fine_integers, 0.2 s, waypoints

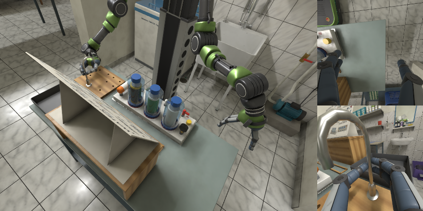R 567 -118 116, 81 59 -1, 59 -81 0, 6, tips 0 -13 146, 12 11 147, -12 11 147. L 375 724 208, 0 -1 -100, 11 99 -1, 126, tips 0 75 145, 12 -73 147, -12 -73 147. Base. Camera 888 656 750, -54 -36 -76, -66 74 12
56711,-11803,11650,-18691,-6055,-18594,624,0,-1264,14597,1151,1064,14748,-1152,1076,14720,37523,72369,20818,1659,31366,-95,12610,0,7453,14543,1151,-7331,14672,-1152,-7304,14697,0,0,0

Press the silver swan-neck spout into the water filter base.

56668,-11861,11667,-18691,-6105,-18542,0,0,27,13994,1151,34,14250,-1152,52,14308,37564,72465,20878,1792,31341,-50,12610,0,7446,14548,1151,-7321,14679,-1151,-7295,14705,0,-8,0
